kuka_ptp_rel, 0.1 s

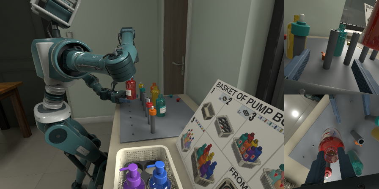R joints 79 79 -54 135 -73 109 -59, 290 -302 1046, 0 -1 -100, 89 46 0, 24. L joints 40 8 -95 100 -52 -37 -89, 339 -228 895, 51 -86 0, -86 -51 0, 80. Torso joints 380. Base. Camera -114 -1010 1241, 52 78 -34, 82 -57 -4

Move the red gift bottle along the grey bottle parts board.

R: PTP_REL {A1 2.61, A2 -3.78, A3 -3.05, A4 -0.98, A5 -0.69, A6 -0.48, A7 0.35}
R: GRIP(0.0)
